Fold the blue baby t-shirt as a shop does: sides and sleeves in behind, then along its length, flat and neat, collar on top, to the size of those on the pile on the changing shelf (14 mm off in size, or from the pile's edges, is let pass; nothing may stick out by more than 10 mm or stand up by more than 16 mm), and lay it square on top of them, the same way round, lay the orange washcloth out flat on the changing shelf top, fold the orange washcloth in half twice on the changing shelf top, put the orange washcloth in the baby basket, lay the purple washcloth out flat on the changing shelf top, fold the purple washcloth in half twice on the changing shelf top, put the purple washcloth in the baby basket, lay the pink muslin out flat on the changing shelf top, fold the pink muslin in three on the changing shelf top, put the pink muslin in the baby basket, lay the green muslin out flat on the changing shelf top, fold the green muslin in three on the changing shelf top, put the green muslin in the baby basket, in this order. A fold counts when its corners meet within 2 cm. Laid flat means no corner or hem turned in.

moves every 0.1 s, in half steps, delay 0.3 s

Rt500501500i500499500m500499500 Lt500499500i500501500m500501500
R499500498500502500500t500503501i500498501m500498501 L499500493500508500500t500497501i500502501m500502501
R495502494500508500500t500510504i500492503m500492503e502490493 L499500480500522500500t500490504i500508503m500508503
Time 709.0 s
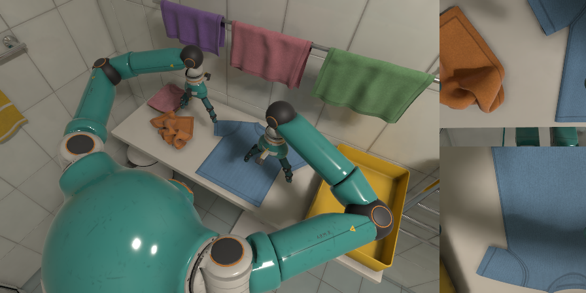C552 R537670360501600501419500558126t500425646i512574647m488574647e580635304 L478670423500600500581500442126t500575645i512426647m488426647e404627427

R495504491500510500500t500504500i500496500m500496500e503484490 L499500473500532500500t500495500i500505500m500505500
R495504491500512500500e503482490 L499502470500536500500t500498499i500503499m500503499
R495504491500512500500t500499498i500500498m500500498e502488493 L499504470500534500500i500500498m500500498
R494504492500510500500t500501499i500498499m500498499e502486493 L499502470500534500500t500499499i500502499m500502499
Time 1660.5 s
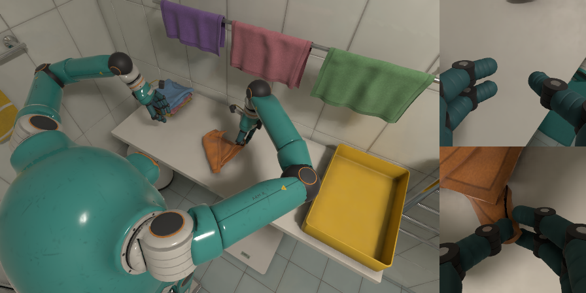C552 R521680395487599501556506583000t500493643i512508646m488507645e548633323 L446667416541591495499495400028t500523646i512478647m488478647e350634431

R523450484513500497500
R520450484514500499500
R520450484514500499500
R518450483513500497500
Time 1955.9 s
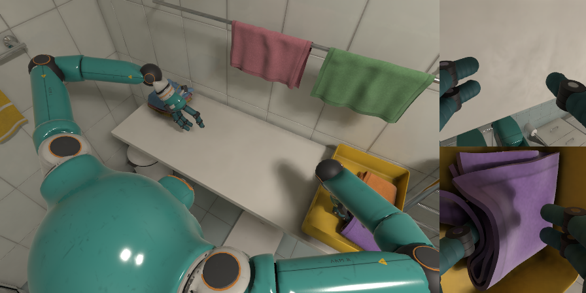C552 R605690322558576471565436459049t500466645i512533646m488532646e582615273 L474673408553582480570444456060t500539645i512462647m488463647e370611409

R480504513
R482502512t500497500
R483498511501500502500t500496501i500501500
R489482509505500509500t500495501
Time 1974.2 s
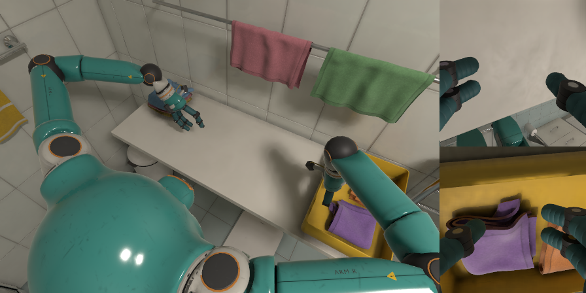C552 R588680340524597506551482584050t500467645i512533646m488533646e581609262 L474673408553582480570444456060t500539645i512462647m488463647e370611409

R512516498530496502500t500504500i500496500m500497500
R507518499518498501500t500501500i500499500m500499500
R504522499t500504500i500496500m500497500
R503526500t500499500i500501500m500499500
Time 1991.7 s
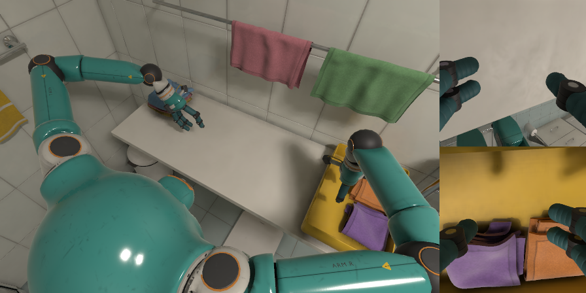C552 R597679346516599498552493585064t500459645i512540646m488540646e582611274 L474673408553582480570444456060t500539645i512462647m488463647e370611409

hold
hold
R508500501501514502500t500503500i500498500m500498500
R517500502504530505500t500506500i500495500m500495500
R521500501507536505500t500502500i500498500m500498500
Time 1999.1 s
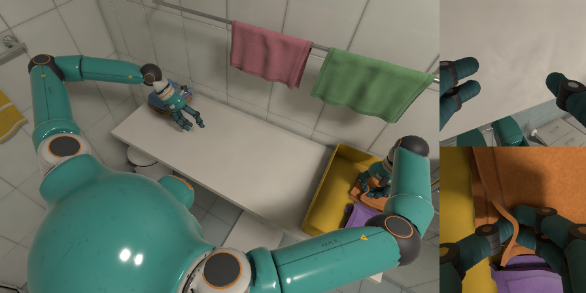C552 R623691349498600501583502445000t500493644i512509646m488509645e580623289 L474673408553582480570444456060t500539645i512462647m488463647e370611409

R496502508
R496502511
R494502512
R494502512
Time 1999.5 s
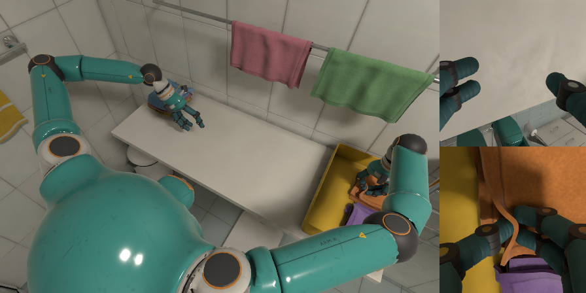C552 R622691351498600501583502444000t500493644i512509646m488509645e580623290 L474673408553582480570444456060t500539645i512462647m488463647e370611409

R498502507
hold
R500500500
hold
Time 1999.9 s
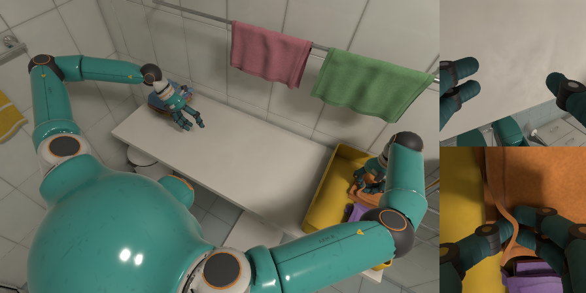C552 R621691353498600501583502445000t500493644i512509646m488509645e579624293 L474673408553582480570444456060t500539645i512462647m488463647e370611409

hold
R499504498
R496508495
R496508495
R498504497i500494498
R497502500t500504499i500496499m500496499
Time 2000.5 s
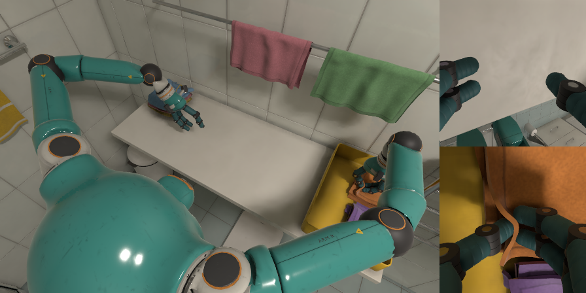C552 R621692353498600501583502445000t500493644i512509646m488509645e579624292 L474673408553582480570444456060t500539645i512462647m488463647e370611409

R496502501t500496500i500502500m500502500
R495502504t500492502i500505501m500505501
R494500505t500492502i500506501m500506501
R492498506t500491501i500509501m500509501
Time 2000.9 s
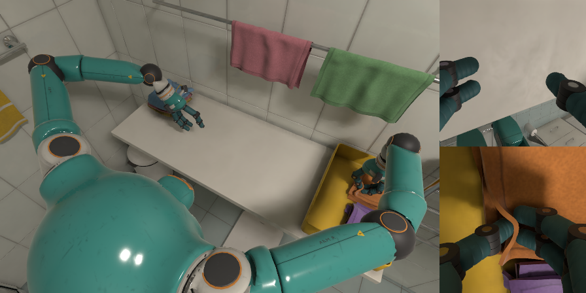C552 R620693353499600501583502444000t500492644i512509646m488509646e579624291 L474673408553582480570444456060t500539645i512462647m488463647e370611409

R494498505t500495500
R492500506t500495500i500509500m500509500
R489498506t500496500i500508500m500508500
R491496505i500507500m500507500
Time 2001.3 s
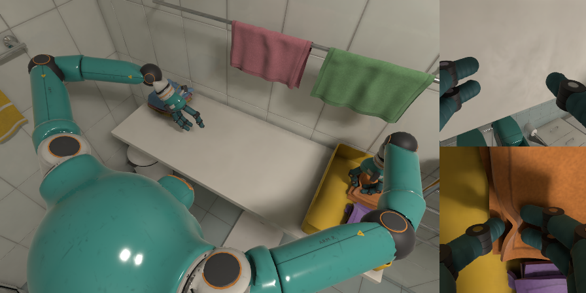C552 R619692354499600501583502445018t500482645i512517647m488517646e579624291 L474673408553582480570444456060t500539645i512462647m488463647e370611409

R494490505t500497500i500505500m500505500e500486500
R495470504i500499500m500500501
R496446501t500498500i500498500m500498500
R497434500
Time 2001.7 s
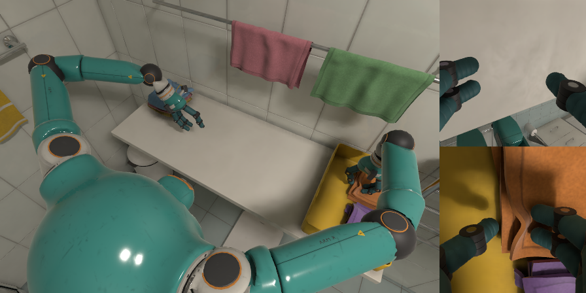C552 R617691355499600501583502445030t500478645i512525647m488525646e579622291 L474673408553582480570444456060t500539645i512462647m488463647e370611409

R496442498500498500500t500498500i500501500m500499500
R496464498499486498500i500501500
R496488498496474498500t500497500i500502500m500502500
R494500499496468498500
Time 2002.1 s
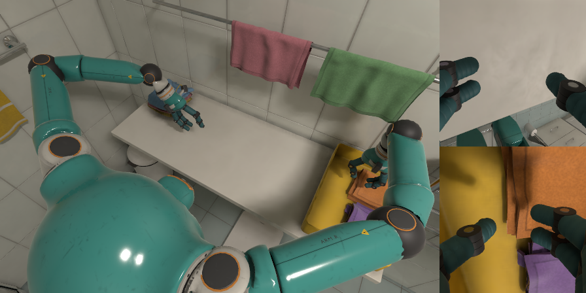C552 R616679355499600501583502445031t500476646i512524647m488524647e580616290 L474673408553582480570444456060t500539645i512462647m488463647e370611409

R493500501498468497500t500497500i500502500m500503500
R493500498498468497500
R492500496498468497500t500497500i500503500m500503500
R490500497498468497500t500498500
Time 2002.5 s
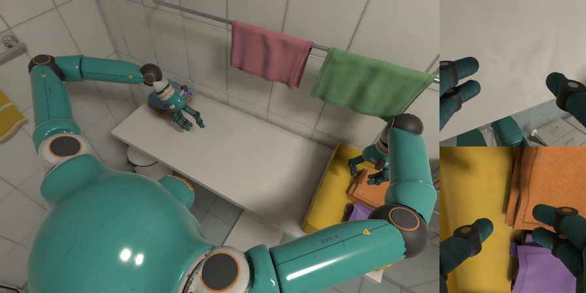C552 R615678355500600499593499464036t500473646i512526647m488526647e579615290 L474673408553582480570444456060t500539645i512462647m488463647e370611409

R490500497495468497500t500497500i500503500m500503500
R490500497495468497500
R489502496498466497500t500498500i500503500m500503500
R489500496498466497500i500502500
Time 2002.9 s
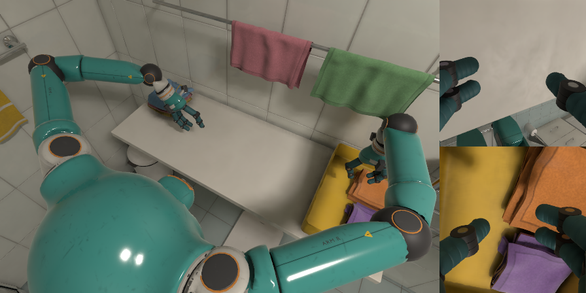C552 R613678354503600497599497484041t500470646i512528647m488528647e580615289 L474673408553582480570444456060t500539645i512462647m488463647e370611409

R488500494496468498500t500498500i500503500m500503500
R486500496496468498500t500498500i500502500
R486500496498468497500t500497500i500503500m500503500
R486500496498468497500m500502500
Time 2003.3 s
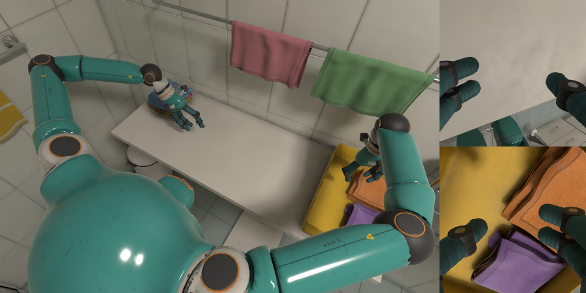C552 R610678353506600495599494512046t500468646i512531647m488531647e580614287 L474673408553582480570444456060t500539645i512462647m488463647e370611409

R485500494498468497500t500497500i500503500m500503500
R484500492498468497500m500502500
R484500492496468498500t500497500i500503500m500503500
R483502495496468498500
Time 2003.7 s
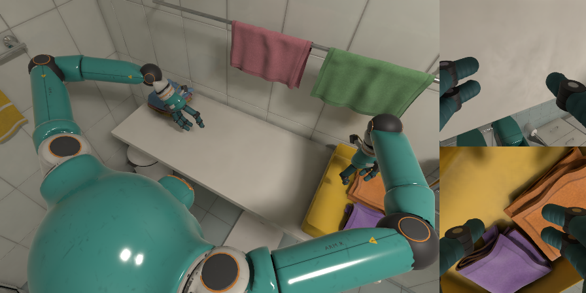C552 R608678352510599495593493536052t500465646i512534647m488534647e581613284 L474673408553582480570444456060t500539645i512462647m488463647e370611409

R482502494498468497500t500497500i500503500m500503500
R483500491498466497500
R483500491496466498500t500497500i500503500m500503500e500488487
R481500492496468498500
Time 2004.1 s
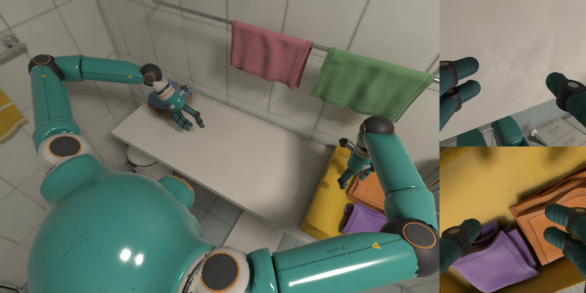C552 R604678351513599495582492557057t500462646i512537647m488537647e581613281 L474673409553582480570444456060t500539645i512462647m488463647e370611409

R479500493498468497500t500497500i500503500m500503500
R478502492498468497500
R481500492498470497500
R488500494498482497500
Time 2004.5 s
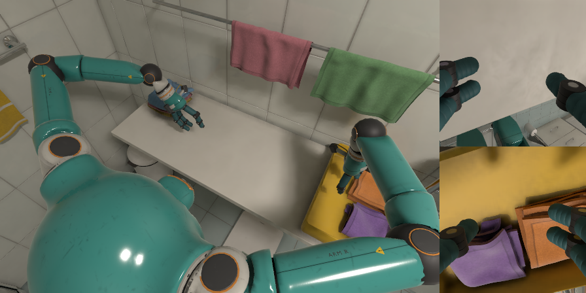C552 R600678349516599496565492576063t500459645i512540647m488540647e581611278 L474673408553582480570444456060t500539645i512462647m488463647e370611409

hold
R500500500498500501500
hold
hold
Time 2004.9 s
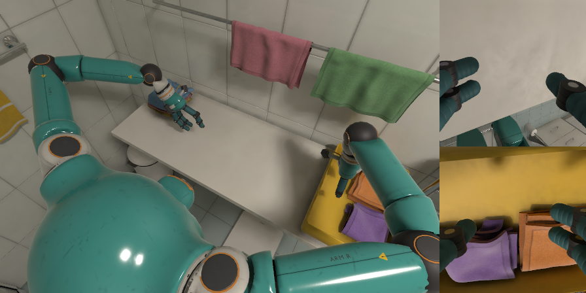C552 R597678348519598497553492584065t500458645i512541647m488541647e581610276 L474673408553582480570444456060t500539645i512462647m488463647e370611409

R500500497503516500500t500501500i500499500m500499500
R501498494504532502500
R501498494505538503500t500504500i500497500m500497500
R501498494507538502500t500502500i500498500m500498500
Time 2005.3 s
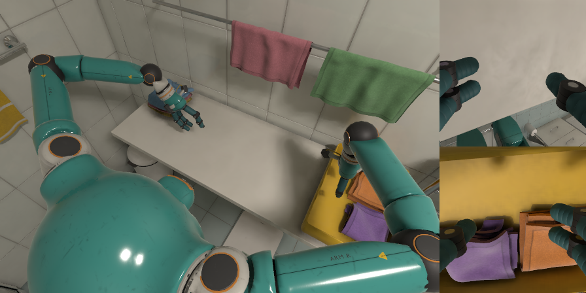C552 R597678348518598497557493582065t500458645i512541647m488541647e581610277 L474673408553582480570444456060t500539645i512462647m488463647e370611409

R502498493507540502500t500504500i500497500m500497500
R502498493504538502500t500501500i500499500m500499500
R501498492504538502500i500499500m500499500
R499500493505538503500t500501500
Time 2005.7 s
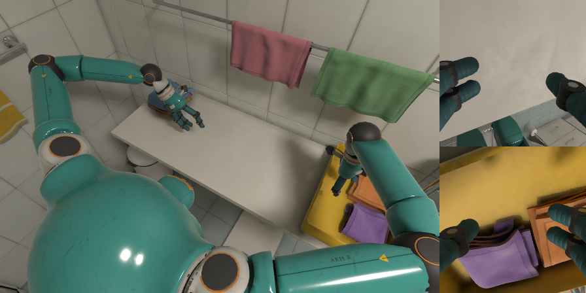C552 R597678346515599496578490562060t500461646i512538647m488538647e581610275 L474673408553582480570444456060t500539645i512462647m488463647e370611409

R501500492507538502500i500499500m500499500
R503500490506538501500
R503498490504538502500t500504500i500497500m500497500
R501500492505538503500t500501500
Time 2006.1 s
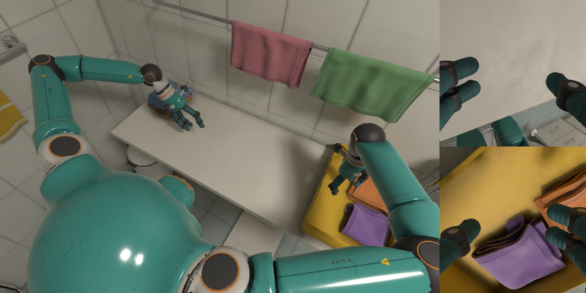C552 R598677345513599496592489537058t500462646i512538647m488538647e582611274 L474673408553582480570444456060t500539645i512462647m488463647e370611409

R501500492505538503500t500504500i500497500m500497500e498492488
R501500489505538503500t500501500i500499500m500499500
R501498489506538501500i500499500m500499500
R501502489504538502500t500501500
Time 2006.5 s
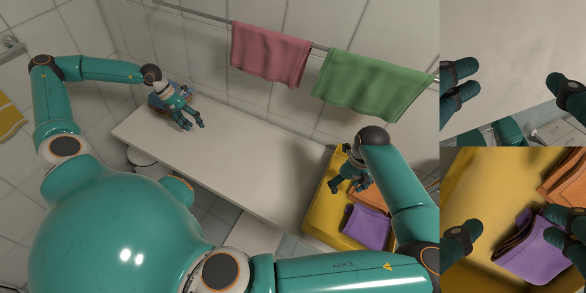C552 R598677343511599497599490513054t500464646i512535647m488535647e582610272 L474673408553582480570444456060t500539645i512462647m488463647e370611409

R503500490505538503500t500500499i500498500m500498500
R501500489505538503500t500501500i500499500m500499500
R500500487502536499500t500504499i500497499m500497499
R502500486498534497500t500502500i500497500m500497500
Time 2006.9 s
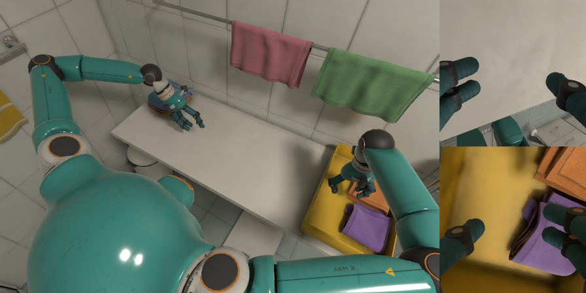C552 R598677341509600498598491484051t500466646i512535647m488534647e581609269 L474673408553582480570444456060t500539645i512462647m488463647e370611409

R503500485495536497500t500503500i500497500m500497500
R503502485496536498500t500500501
R503502482496534498500t500503500i500498500m500498500
R504502479495534497500t500501500i500499500m500499500
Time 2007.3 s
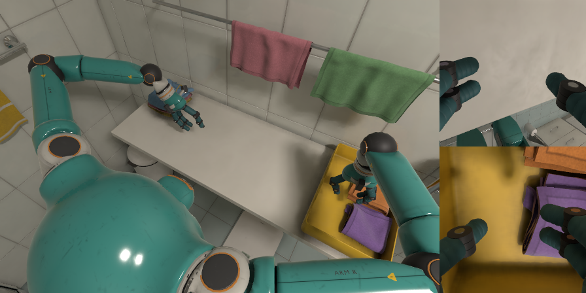C552 R598677338509600497590490458046t500469645i512532646m488532646e581609267 L474673408553582480570444456060t500539645i512462647m488463647e370611409

R504502479495534497500i500499500m500499500
R502504480495534497500
R502506480495534497500t500503500i500497500m500497500
R504506479495534497500t500501500i500498500m500498500
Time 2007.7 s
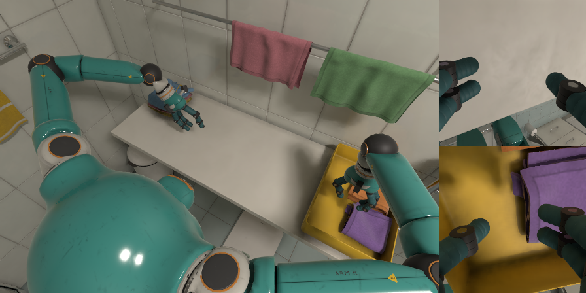C552 R599678333510599490574486434042t500470645i512530646m488530647e581609266 L474673408553582480570444456060t500539645i512462647m488463647e370611409

R504506479496534498500t500503500i500497500m500497500
R502506480496534498500t500501500e500496500
R503506482493534498500t500503500i500498500m500498500e500494503
R503506485495534497500t500501500i500499500m500499500
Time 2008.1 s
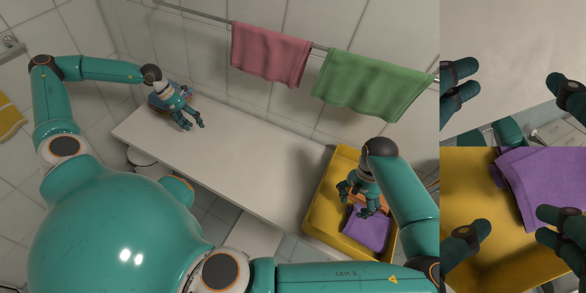C552 R600679328509598485554482418038t500472645i512528646m488528646e581609266 L474673408553582480570444456060t500539645i512462647m488463647e370611409

R503508488495534497500
R504510489496534498500
R502510493496534498500t500504499i500497499m500497499
R500512497495532497500t500499500i500501500m500500501
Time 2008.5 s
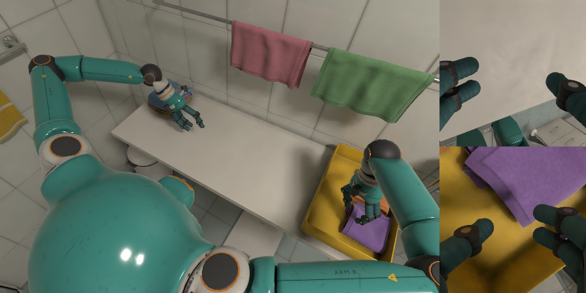C552 R600680325506598479531478408035t500474645i512526646m488526646e581609266 L474673408553582480570444456060t500539645i512462647m488463647e370612409

R499522498496520498500t500503500i500498500m500498500
R500532500t500498501i500500501m500500501
R502538499
R500540500
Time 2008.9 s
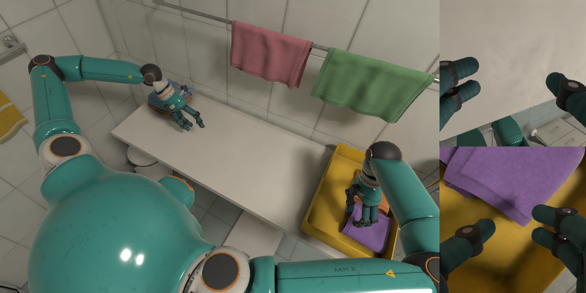C552 R600683324503597475511475404033t500475645i512525646m488525647e582610267 L474673408553582480570444456060t500539645i512462647m488463647e370612409

R500532500
R500522500
R500516500
R500514500
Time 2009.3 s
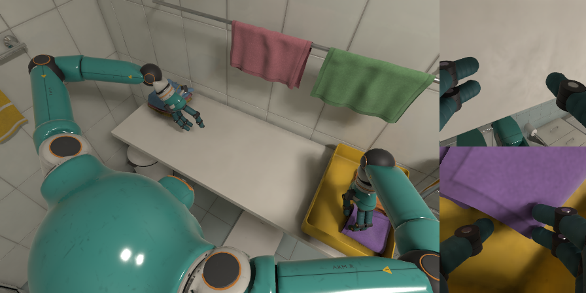C552 R600691324503597475510475404034t500474646i512525647m488525647e582614269 L474673408553582480570444456060t500539645i512462647m488463647e370612409

R500510500
R500508500
hold
Rm500500499
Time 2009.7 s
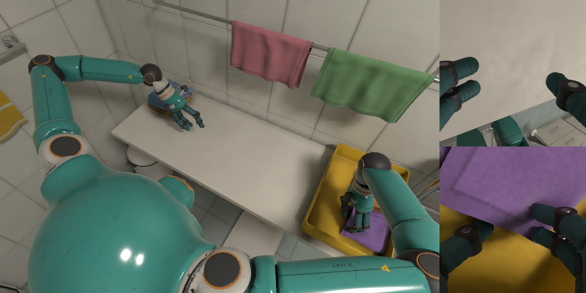C552 R600694324503597475511475404034t500474646i512525647m488525647e582615270 L474673408553582480570444456060t500539645i512462647m488463647e370612409

hold
Ri500499499
R500502500500502500500t500498500i500501500m500502500
R501502502503508500500i500502500
R502500503504514502500t500497500i500504500m500504500
R505500503506518501500i500504500m500504500
